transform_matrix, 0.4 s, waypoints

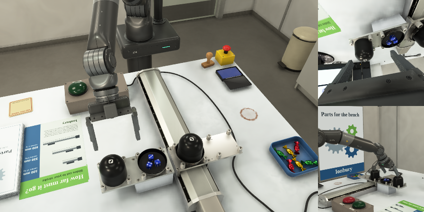R 854 -264 174, 57 0 -82, 0 100 0, 110. Camera 1300 -279 757, -67 21 -72, 30 95 0
matrix: -0.820 -0.001 0.573 0.854 -0.001 1.000 0.000 -0.264 -0.573 0.000 -0.820 0.174; gripper: 0.110

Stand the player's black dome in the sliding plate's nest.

matrix: -0.821 -0.001 0.570 0.848 -0.002 1.000 0.000 -0.117 -0.570 -0.001 -0.821 0.186
